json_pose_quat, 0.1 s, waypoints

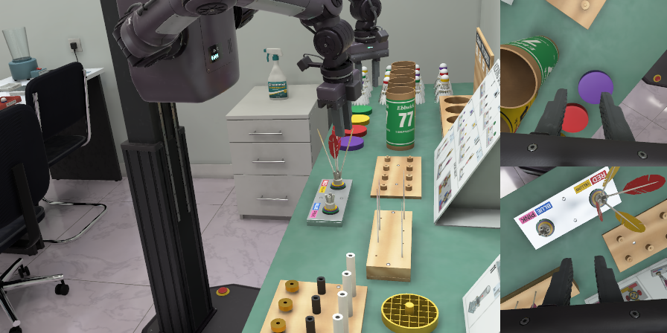R 455 -62 206, 1 16 -99, 25 96 16, 24. L 425 308 205, 0 0 -100, -81 -59 0, 36. Camera 771 -1191 618, -41 83 -38, 91 40 -11
{"right": {"position": [0.455, -0.062, 0.206], "rotation": [0.004, -0.125, -0.989, -0.083], "gripper": 0.024}, "left": {"position": [0.425, 0.308, 0.205], "rotation": [0.000, 0.891, -0.454, 0.002], "gripper": 0.036}}

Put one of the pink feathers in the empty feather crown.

{"right": {"position": [0.498, -0.116, 0.197], "rotation": [-0.002, -0.370, -0.928, -0.046]}, "left": {"position": [0.425, 0.308, 0.206]}}
